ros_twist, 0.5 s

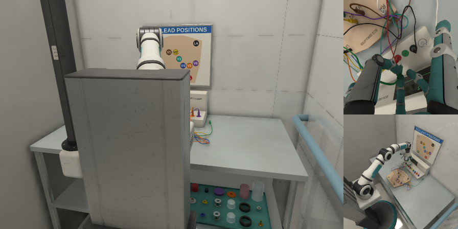R 743 203 165, -1 -9 -100, 100 -1 -1, 16, tips 0 -13 131, 105 -34 136, 13 18 142, -8 10 131, -111 -36 129. Base. Camera -580 -215 570, 91 23 -35, 23 -97 -3

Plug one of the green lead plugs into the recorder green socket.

twist: {linear: {x: 0.012, y: 0.006, z: -0.105}, angular: {x: 0.00, y: 0.00, z: 0.00}}
gripper: {position: 0.001}
thumb: {thumb_x: 0.000, thumb_y: 0.000, thumb_z: 0.000}
index: {index_x: 0.000, index_y: 0.000, index_z: 0.000}
middle: {middle_x: 0.000, middle_y: 0.000, middle_z: 0.000}
ring: {ring_x: 0.000, ring_y: 0.000, ring_z: 0.000}
little: {little_x: 0.000, little_y: 0.000, little_z: 0.000}
cmd_vel: {linear: {x: 0.000, y: 0.000}, angular: {z: 0.000}}
